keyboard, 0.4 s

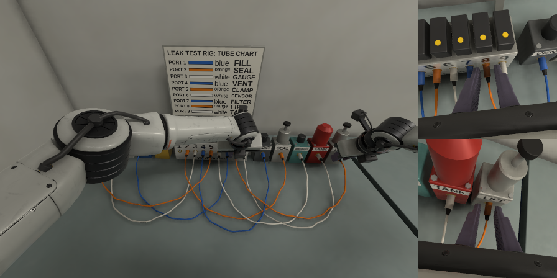R 484 459 475, 20 82 54, 98 -21 -4, 25. L 101 460 493, 8 84 54, 100 -7 -4, 25. Base. Head 0 38. Camera 518, 0 62 79, 100 0 0

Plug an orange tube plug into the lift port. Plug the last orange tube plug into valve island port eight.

R> r1 x6 L> x7
